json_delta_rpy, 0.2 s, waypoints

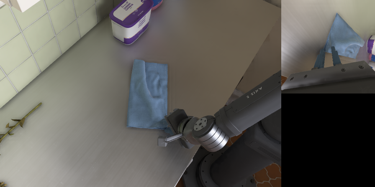R 353 304 27, 55 -16 -82, 79 -22 57, 24. Camera 258 660 812, 26 -44 -86, -82 -57 5

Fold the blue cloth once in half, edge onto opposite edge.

{"arm": {"position": {"x": -7.8, "y": 2.2, "z": 13.0}}}
